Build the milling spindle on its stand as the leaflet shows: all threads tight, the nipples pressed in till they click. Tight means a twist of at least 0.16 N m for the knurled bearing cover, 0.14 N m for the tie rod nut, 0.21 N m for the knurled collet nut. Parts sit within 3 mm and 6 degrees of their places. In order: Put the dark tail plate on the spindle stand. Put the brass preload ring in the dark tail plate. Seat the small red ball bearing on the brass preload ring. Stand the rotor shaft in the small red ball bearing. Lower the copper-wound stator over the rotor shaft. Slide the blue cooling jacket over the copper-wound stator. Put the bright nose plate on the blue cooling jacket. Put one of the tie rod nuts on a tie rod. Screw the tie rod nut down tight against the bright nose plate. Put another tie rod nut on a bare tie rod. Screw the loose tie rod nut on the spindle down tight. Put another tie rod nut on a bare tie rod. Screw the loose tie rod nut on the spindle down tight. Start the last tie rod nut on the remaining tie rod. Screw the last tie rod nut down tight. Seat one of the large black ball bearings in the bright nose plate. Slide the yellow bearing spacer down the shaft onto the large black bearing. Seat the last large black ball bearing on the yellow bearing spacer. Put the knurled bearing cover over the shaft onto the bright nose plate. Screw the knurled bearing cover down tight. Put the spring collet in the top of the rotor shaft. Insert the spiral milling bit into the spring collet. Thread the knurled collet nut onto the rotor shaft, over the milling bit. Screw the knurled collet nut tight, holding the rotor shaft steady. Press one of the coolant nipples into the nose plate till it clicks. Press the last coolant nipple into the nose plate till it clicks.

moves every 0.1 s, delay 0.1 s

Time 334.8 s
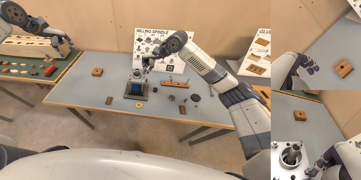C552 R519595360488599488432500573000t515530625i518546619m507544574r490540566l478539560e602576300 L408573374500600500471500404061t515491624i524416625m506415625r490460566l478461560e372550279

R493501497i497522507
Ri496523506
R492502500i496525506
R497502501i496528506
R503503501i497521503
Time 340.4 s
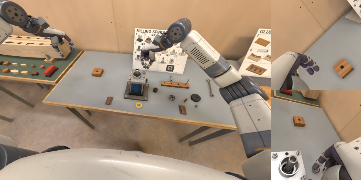C552 R518583360487599488432500573011t515528625i515566625m507544574r490540566l478539560e600570302 L408573374500600500471500404061t515491624i524416625m506415625r490460566l478461560e372550279

hold
hold
R506499503500502500500
R514499507501504499500
R524502512501507498500
R532508516501509498500
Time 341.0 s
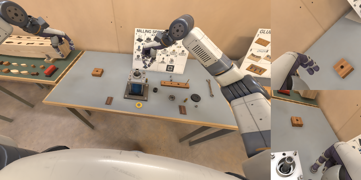C552 R520582361487599489434500575011t515528625i515566625m507544574r490540566l478539560e601569302 L408573374500600500471500404061t515491624i524416625m506415625r490460566l478461560e372550279

R537515519502511498500
R540521521502512497500e517504488
R539525520502512497500e516505488
R539527520502512497500
R538529519501512497500
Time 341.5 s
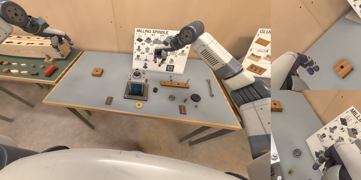C552 R539590372490599494449500586011t515528625i515566625m507544574r490540566l478539560e609571297 L408572374500600500471500404061t515491624i524416625m507415625r490460566l478461560e372550279

R537530519501512497500
R536530519502512497500
R536532518502512497500
R534532518501512497500
R533534517501512496500
